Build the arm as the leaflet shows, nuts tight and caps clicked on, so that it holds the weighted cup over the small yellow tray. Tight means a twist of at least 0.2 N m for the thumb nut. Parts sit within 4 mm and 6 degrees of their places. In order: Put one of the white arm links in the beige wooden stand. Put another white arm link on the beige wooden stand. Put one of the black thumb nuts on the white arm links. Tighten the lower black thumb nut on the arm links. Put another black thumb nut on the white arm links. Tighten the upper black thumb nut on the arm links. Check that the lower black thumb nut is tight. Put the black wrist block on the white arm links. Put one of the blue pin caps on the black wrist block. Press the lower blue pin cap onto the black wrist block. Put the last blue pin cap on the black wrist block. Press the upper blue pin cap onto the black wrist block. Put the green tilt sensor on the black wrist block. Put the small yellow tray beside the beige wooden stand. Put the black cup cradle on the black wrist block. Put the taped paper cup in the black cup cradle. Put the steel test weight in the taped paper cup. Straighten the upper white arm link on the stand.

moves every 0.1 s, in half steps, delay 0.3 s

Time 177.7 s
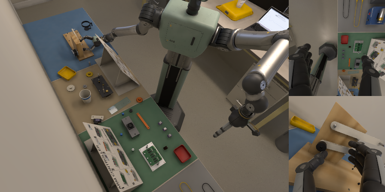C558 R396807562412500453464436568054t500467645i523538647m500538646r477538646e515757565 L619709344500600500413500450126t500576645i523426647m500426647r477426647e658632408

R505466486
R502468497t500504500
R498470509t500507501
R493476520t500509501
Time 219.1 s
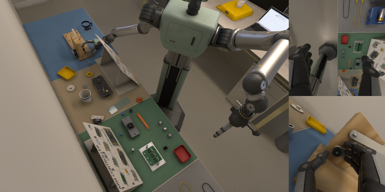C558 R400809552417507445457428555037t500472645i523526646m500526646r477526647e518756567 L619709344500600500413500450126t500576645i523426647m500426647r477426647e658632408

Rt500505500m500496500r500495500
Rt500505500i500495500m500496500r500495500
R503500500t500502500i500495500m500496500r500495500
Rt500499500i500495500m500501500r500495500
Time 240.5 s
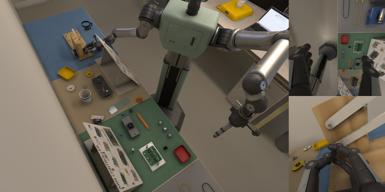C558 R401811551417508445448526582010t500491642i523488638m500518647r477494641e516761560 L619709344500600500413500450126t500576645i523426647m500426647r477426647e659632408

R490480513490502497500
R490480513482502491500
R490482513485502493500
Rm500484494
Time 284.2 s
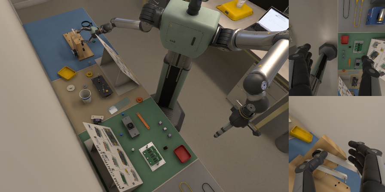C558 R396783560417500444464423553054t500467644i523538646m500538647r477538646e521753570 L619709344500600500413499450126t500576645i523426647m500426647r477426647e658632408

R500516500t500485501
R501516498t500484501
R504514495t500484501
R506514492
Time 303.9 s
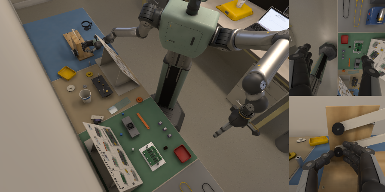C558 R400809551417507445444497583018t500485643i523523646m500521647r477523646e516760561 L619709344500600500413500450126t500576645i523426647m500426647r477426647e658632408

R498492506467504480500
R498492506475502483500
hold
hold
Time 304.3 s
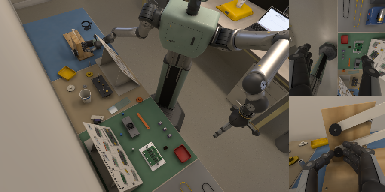C558 R400809551417507445445505583018t500485642i523523646m500521647r477523646e516761560 L619709344500600500413500450126t500576645i523426647m500426647r477426647e659632408

hold
R498496506491502495500
R498496506483502489500
R498496506486502492500
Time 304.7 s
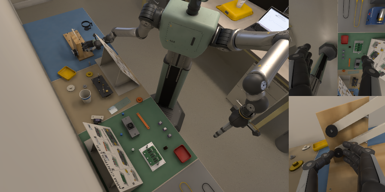C558 R400808551417507444446518582018t500486642i523523646m500521647r477523646e515761559 L619709344500600500413500450126t500576645i523426647m500426647r477426647e658632408

hold
hold
R498498506490500493500
R498498506483502489500
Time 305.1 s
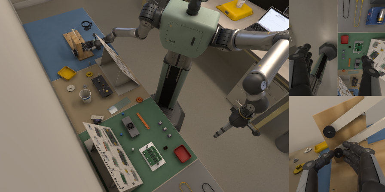C558 R400808551417507445448527581019t500486642i523523646m500522647r477523646e515761559 L619709344500600500413500450126t500576645i523426647m500426647r477426647e658632408

R498498506488502493500
R498502506
hold
hold
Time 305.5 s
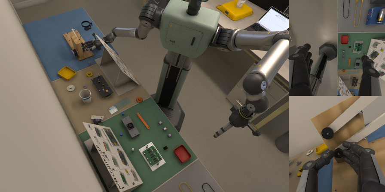C558 R400808552417506445450535579018t500486642i523523646m500522647r477523646e514761558 L619709344500600500413500450126t500576645i523426647m500426647r477426647e658632408

R500506507t500510496m500490497
R498506509t500500501m500499500
R498508509t500499500m500501500r500501500
R498508509i500501500
R501508508t500501499i500502500m500502500r500502500
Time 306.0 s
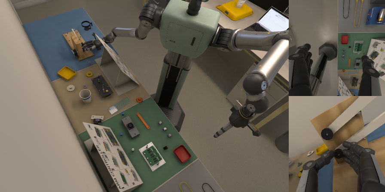C558 R400808552417506445450536579019t500485643i523523646m500522647r477523646e514761558 L619709344500600500413499450126t500576645i523426647m500426647r477426647e658632408

R504506508i500503500m500502500r500502500
R508506509t500500498i500505500m500505500r500505500
R516506512i500503500m500504500r500503500
R522504517
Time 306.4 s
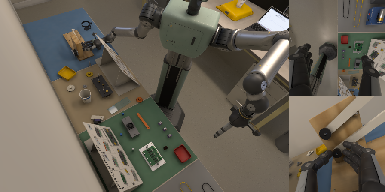C558 R400808553417506445450536579025t500480644i523524647m500523647r477524646e513761559 L619709344500600500413499450126t500576645i523426647m500426647r477426647e658632408

R525502517t500502498i500499500r500499500
R517500511t500496501r500498500
Rt500493502
Rt500493503m500499500r500499500
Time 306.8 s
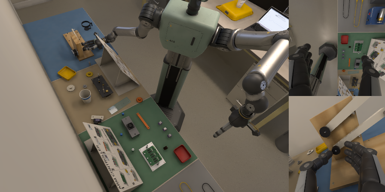C558 R403809555417506445450536579029t500480642i523528647m500527647r477528646e515760560 L619709344500600500413500450126t500576645i523426647m500426647r477426647e658632408

Rt500494502
hold
hold
hold
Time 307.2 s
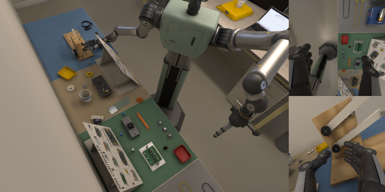C558 R404809556417507445450536579034t500476644i523527647m500527647r477526646e516760561 L619709344500600500413500450126t500576645i523426647m500426647r477426647e658632408

R502500504
hold
R502500501
hold
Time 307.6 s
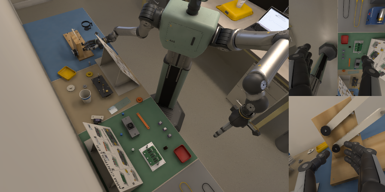C558 R404809556417507445450536579036t500473645i523527647m500526647r477526646e516760561 L619709344500600500413500450126t500576645i523426647m500426647r477426647e658632408

hold
R513490510503496502500
R523478520507494508500
R521464521515490514500
R517450518521484521500
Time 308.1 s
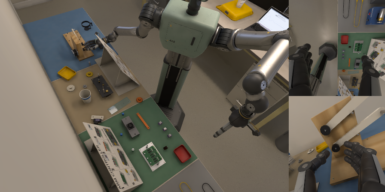C558 R405809556417507445450535579036t500472645i523527647m500526647r477526646e516760561 L619709344500600500413500450126t500576645i523426647m500426647r477426647e658632408

R509422515532474534500
R502396507542466547500
R492392491544462554500
R481402475542462557500
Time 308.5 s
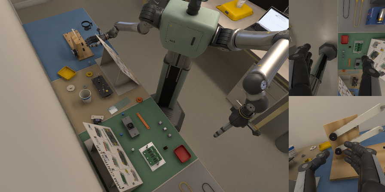C558 R409802560421505439441522578036t500472645i523527647m500526647r477526646e518756567 L619709344500600500413500450126t500576645i523426647m500426647r477426647e658632408

R470412454537464556500
R466426443533466553500
R478452460520478533500
hold
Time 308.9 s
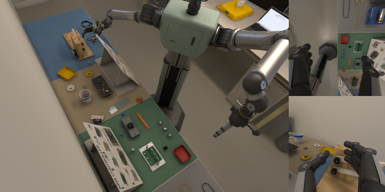C558 R406778556441500419424466555036t500472645i523527647m500526647r477526646e510741581 L619709344500600500413500450126t500576645i523426647m500426647r477426647e658632408

hold
R503496502499500502500
hold
hold
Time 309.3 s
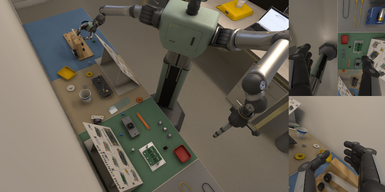C558 R402770549453500412426446540036t500472645i523527647m500526647r477526646e502733584 L618709344500600500413500450126t500576645i523426647m500426647r477426647e658632408

R502500501
hold
Rt500497501i500504501m500503500r500504501
Rt500486504i500517503m500514503r500519503
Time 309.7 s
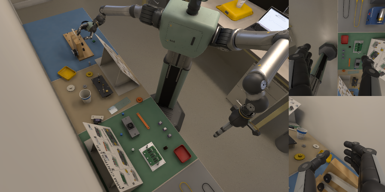C558 R403770549453499412426445540036t500472645i523527647m500526647r477526646e502733584 L619709344500600500413500450126t500576645i523426647m500426647r477426647e658632408

Rt500473504i500543501m500531503r500547500
Rt500460501i500567485m500539500r500560490
Rt500465498i500557481m500535497r500552484
Rt500476496r500529486
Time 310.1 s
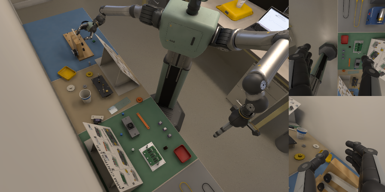C558 R403770549453499412426445540050t500466647i523536649m500534649r477537649e502733584 L619709344500600500413500450126t500576645i523426647m500426647r477426647e658632408

Rt500487496i500513490r500513491
Rt500491497i500506495r500509492
Rt500495498r500508494
R490484480506492512500t500506499m500497499
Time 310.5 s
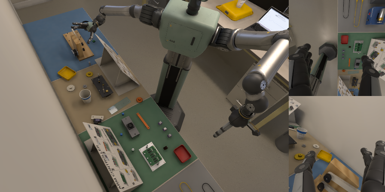C558 R403770549453499412426445540124t500430647i523598633m500573647r477594636e502733584 L619709344500600500413500450126t500576645i523426647m500426647r477426647e658632408

R469462438517478533500t500511500m500493500
R455452405523468548500t500512500m500490500
R451456389524466551500t500510500m500490500
R455466387519470547500t500508500m500490500
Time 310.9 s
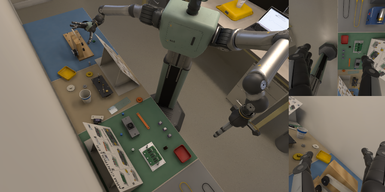C558 R401768546456499410429439535125t500429645i523603629m500572647r477603629e500732584 L619709344500600500413500450126t500576645i523426647m500426647r477426647e658632408

R462474385514472544500t500506499m500490499
R469482383511472544500t500505499m500490499
R476488380510472543500t500505500m500489500
R483494378508472542500t500506500m500489499
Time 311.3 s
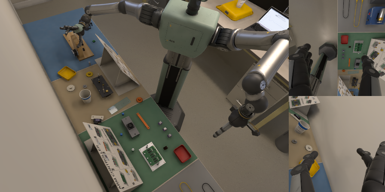C558 R391760522479502402451413508101t500441645i523603629m500559647r477603629e482723581 L618709344500600500413500450126t500576645i523426647m500426647r477426647e658632408

R488500377505474542500t500507500m500489495
R495504375504474541500t500508500m500489490
R504510380503474542500t500508498m500489486
R514512377501474544500t500509495m500496493
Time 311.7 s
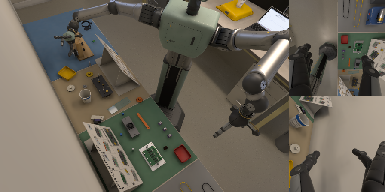C558 R386758499497505400477403496085t500445645i523603629m500548646r477603629e465718570 L619709344500600499413500450126t500576645i523426647m500426647r477426647e658632408

R522518380501474544500t500509493m500496494
R530522389501476544500t500508490
R536526394501476544500t500505493m500497497
R543528402503478542500t500503494
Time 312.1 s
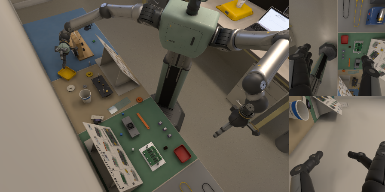C558 R387762468517509402514401494061t500456643i523603629m500534634r477603629e453716555 L619709344500600499413500450126t500576645i523426647m500426647r477426647e659632408

R545528409503478542500t500502495
R550532415502478540500t500503496
R555534419504476541500
R563538418504474544500t500501503i500499501m500496499r500498501
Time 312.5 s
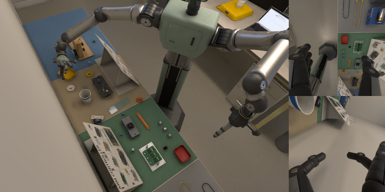C558 R395768445531518406546411499050t500464633i523603629m500531631r477603629e446715542 L619709344500600500413500450126t500576645i523426647m500426647r477426647e659632408

R569538420505472546500t500500501i500500499m500501500r500499500e488496443
R577542423508468549500t500501498m500501500r500501500e491496440
R583542428511464551500t500501497i500501499
R584542433511460554500i500504497
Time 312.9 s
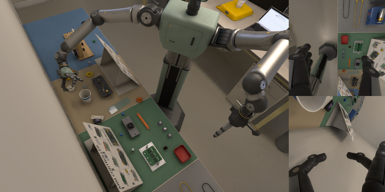C558 R405775429539528413568427507047t500466631i523603629m500531631r477602630e442713530 L619709344500600499413500450126t500576645i523426647m500426647r477426647e659632408

R585542439513454555500i500504496
R586542447516446558500i500502498
R579536457518440562500
R568530467519436560500
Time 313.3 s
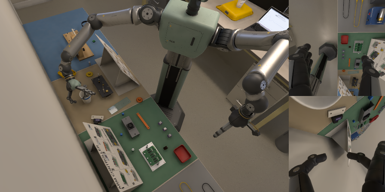C558 R424787411546553429588461528047t500467629i523602630m500531631r477603629e439711518 L619709344500600500413500450126t500576645i523426647m500426647r477426647e659632409

R557524476520434559500
R546516483520434556500
R534510488520432553500
R525506491519432550500
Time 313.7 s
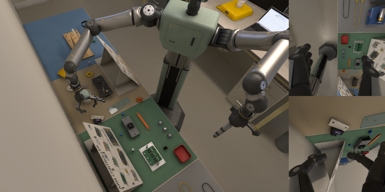C558 R439796403543580458577493564047t500467629i523603629m500531631r477603629e439707500 L619709344500600500413500450126t500576645i523426647m500426647r477426647e659632409

R519506489518430549500
R513510490517432546500
R510528490516444538500
R506558489510466523500
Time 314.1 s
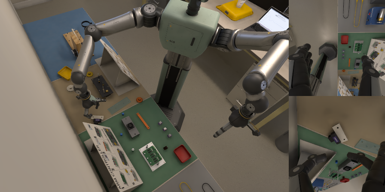C558 R444798401524596484541505591047t500467629i523603629m500531631r477603629e443701481 L619709344500600500413500450126t500576645i523426647m500426647r477426647e659632409

R505570491503486510500
R502554497500498503500
R502530501
hold
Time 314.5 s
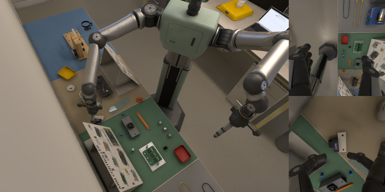C558 R445805399501600500501500600047t500467629i523603629m500531631r477603629e451701466 L619709344500600500413500450126t500576645i523426647m500426647r477426647e659632409

R502500501
hold
hold
R502506501
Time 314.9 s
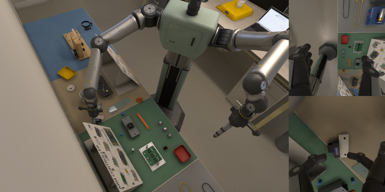C558 R445814398500600500500500600047t500467629i523603629m500531631r477603629e454705463 L619709344500600500413500450126t500576645i523426647m500426647r477426647e659632409

R501514498500498500500
R502522497
R502524497
R502524497
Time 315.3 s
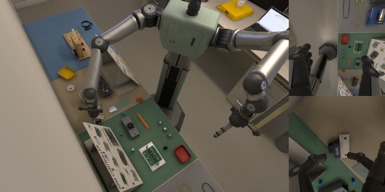C558 R446815398500600500500500600047t500467629i523603629m500531631r477603629e454706463 L619709344500600500413500450126t500576645i523426647m500426647r477426647e659632409

R503522500
R504518501
R502510501
R502504501
